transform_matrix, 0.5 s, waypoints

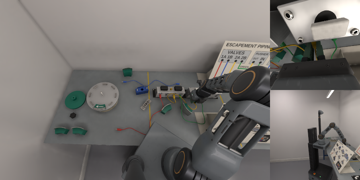R 482 41 56, -1 0 -100, 55 -83 -1, 11. Base. Head 35 60. Camera -5 205 734, 41 29 -87, 57 -82 0
matrix: 0.832 0.555 -0.007 0.482 0.555 -0.832 0.004 0.041 -0.003 -0.007 -1.000 0.056; gripper: 0.011
base: 0.000 0.000 0.000
head: 0.612 1.048

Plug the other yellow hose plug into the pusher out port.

matrix: 0.832 0.555 -0.005 0.494 0.555 -0.832 0.005 0.048 -0.002 -0.007 -1.000 0.056; gripper: 0.000
